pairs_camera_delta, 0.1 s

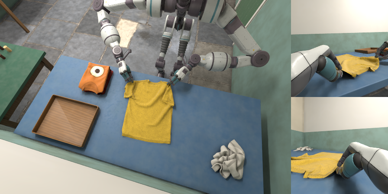R -109 -131 1161, 53 76 38, -18 54 -82, 0, tips 21 48 152, 25 70 154, 9 54 84. L 184 -110 1143, -65 54 53, 24 -52 82, 0, tips 20 -47 152, 25 -69 154, 9 -54 86. Base. Camera 1053, -2 -40 -92

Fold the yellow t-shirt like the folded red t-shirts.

R: position x=+0 y=-4 z=-1 rotation rx=+3.5 ry=+0.8 rz=-0.4 grip=+6 thumb thumb_x=+1 thumb_y=-8 thumb_z=+2 index index_x=-1 index_y=+7 index_z=+2 middle middle_x=+0 middle_y=+0 middle_z=+7 | L: position x=+1 y=-3 z=-2 rotation rx=+4.0 ry=+0.8 rz=+3.4 grip=+6 thumb thumb_x=+1 thumb_y=+8 thumb_z=+2 index index_x=-2 index_y=-8 index_z=+2 middle middle_x=+0 middle_y=+0 middle_z=+7 | base forward=+0 left=+0 turn_left=+0.0
